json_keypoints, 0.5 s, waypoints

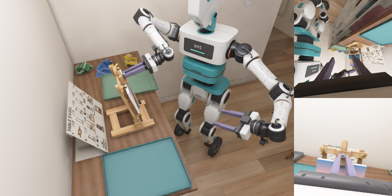R 590 -182 366, 84 -50 -22, -52 -86 0, 17. L 464 329 237, -10 -92 -38, 98 -1 -22, 70. Base. Camera 1165 546 1042, -51 -52 -69, -65 75 -9
{"right": {"points": [489.7, -122.0, 392.4, 599.5, -166.6, 366.0, 580.5, -198.2, 365.8]}, "left": {"points": [475.9, 438.9, 282.6, 508.2, 328.1, 227.0, 420.7, 329.2, 246.3]}, "base": [0.0, 0.0, 0.000]}

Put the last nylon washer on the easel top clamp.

{"right": {"points": [495.9, -126.6, 390.9, 604.7, -172.6, 364.1, 587.7, -201.0, 364.0]}, "left": {"points": [476.3, 439.0, 282.3, 508.5, 328.2, 226.7, 421.1, 329.3, 246.1]}}
